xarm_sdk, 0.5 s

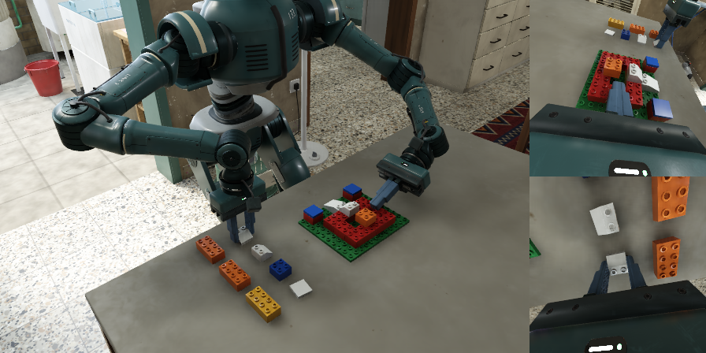R 370 -313 19, 0 0 -100, -2 -100 0, 30. L 516 -42 40, -1 -91 -41, -100 1 -1, 0. Base. Camera 952 -687 626, -66 50 -56, 63 78 -4
right.set_servo_cartesian([370.5, -313.0, 18.7, -179.9, -0.2, -1.1])
right.set_gripper_position(235)
left.set_servo_cartesian([515.5, -42.3, 39.9, -178.9, -65.8, -91.9])
left.set_gripper_position(0)
base.move(0.0, 0.0, 0.0)

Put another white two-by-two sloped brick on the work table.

right.set_servo_cartesian([371.8, -312.8, 17.7, -180.0, -0.1, -1.1])
right.set_gripper_position(332)
left.set_servo_cartesian([515.5, -41.5, 31.1, -179.4, -64.9, -91.2])
